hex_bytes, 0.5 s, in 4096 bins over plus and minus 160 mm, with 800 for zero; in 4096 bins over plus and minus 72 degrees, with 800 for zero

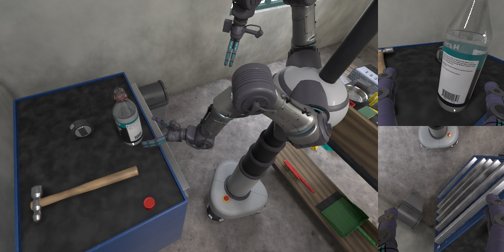R 157 357 554, 0 100 0, -30 0 -95, 83, tips 0 -50 96, 8 49 97, -8 49 97. L -90 511 354, -98 14 17, 16 -3 99, 83, tips 0 51 96, 8 -49 97, -8 -50 97. Camera 637, 5 80 60, 100 -6 0

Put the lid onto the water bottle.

80080080080080080000080080080080080080080080080071A49E69C92B63A77E000800800800800800800800800800
